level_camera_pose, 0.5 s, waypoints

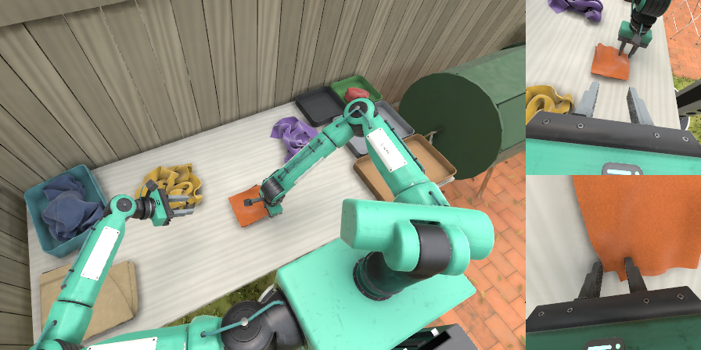R 44 1052 491, -5 99 10, -44 -11 89, 34. L -235 848 412, 73 58 36, 45 -1 -90, 43. Base. Camera 1067, 2 85 53, 100 -2 0
R511763373495599510456489589034 L441712353573558536545499410043 B500500500

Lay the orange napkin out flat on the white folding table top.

R510764375491598518457480588020
